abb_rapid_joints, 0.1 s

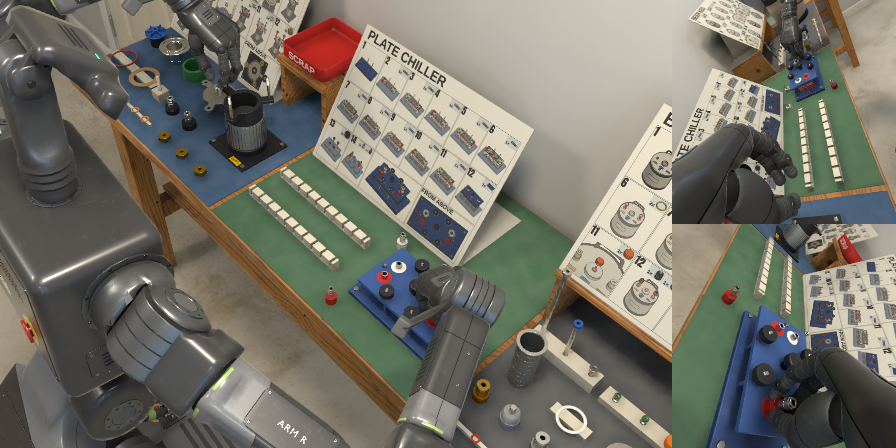R joints 43 64 -38 104 93 -65 -51, 462 -290 79, 17 -4 -98, 29 96 1, 0, tips 17 40 123, 27 60 127, 5 43 120, -10 42 57, -23 41 52. L joints 93 73 -67 111 115 -77 -26, 401 264 265, 0 0 -100, -39 92 0, 14, tips 15 -32 124, 24 -61 126, 6 -61 125, -10 -40 66, -21 -39 59. Torso joints 250. Base. Camera -105 -747 1103, 41 53 -75, 79 -61 0
T_ROB_R: MoveAbsJ [43.2,64.4,-37.6,104.2,92.5,-65.3,-50.8], vmax, fine, tool0;
T_ROB_R: g_MoveTo 0.0;
T_ROB_R: Set_thumb [17.5,40.3,122.8];
T_ROB_R: Set_index [26.5,60.4,126.7];
T_ROB_R: Set_middle [4.9,43.1,120.1];
T_ROB_R: Set_ring [-9.7,42.3,57.0];
T_ROB_R: Set_little [-22.6,40.9,51.9];
T_ROB_L: MoveAbsJ [93.3,73.2,-66.7,111.4,114.8,-77.4,-26.2], vmax, fine, tool0;
T_ROB_L: g_MoveTo 14.0;
T_ROB_L: Set_thumb [14.7,-32.3,124.2];
T_ROB_L: Set_index [24.2,-61.1,125.6];
T_ROB_L: Set_middle [6.3,-61.4,125.0];
T_ROB_L: Set_ring [-9.6,-39.7,66.1];
T_ROB_L: Set_little [-21.3,-38.6,59.2];
Set_torso [250.0];
Set_base [0.0,0.0,0.0];

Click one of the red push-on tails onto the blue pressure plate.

T_ROB_R: MoveAbsJ [43.0,64.2,-37.8,104.1,92.7,-65.2,-50.8], vmax, fine, tool0;
T_ROB_R: g_MoveTo 8.9;
T_ROB_R: Set_thumb [15.5,32.3,123.8];
T_ROB_R: Set_index [25.5,62.4,125.8];
T_ROB_R: Set_middle [4.9,57.1,124.1];
T_ROB_R: Set_ring [-9.7,41.3,62.0];
T_ROB_R: Set_little [-21.6,39.9,55.9];
T_ROB_L: MoveAbsJ [93.3,73.2,-66.7,111.3,114.8,-77.5,-26.3], vmax, fine, tool0;
T_ROB_L: Set_thumb [14.7,-32.4,124.2];
T_ROB_L: Set_index [24.1,-60.9,125.5];
T_ROB_L: Set_middle [6.2,-60.8,125.0];
T_ROB_L: Set_ring [-9.7,-39.8,65.9];
T_ROB_L: Set_little [-20.8,-38.6,59.2];
